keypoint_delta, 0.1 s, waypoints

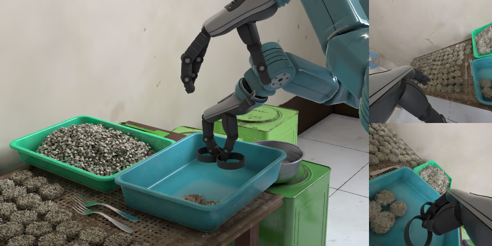R 62 493 1147, 0 100 -1, -79 0 62, 2, tips 16 39 124, 21 55 125, 5 56 125. L 59 265 900, 0 100 0, 99 0 13, 96, tips 15 12 123, 21 -106 124, 4 -106 125. Camera 1055, -1 35 94, 100 2 0

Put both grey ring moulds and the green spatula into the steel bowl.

R510500519497500505503500499t501515494i499492497m500493497 L501500500499501500499500500
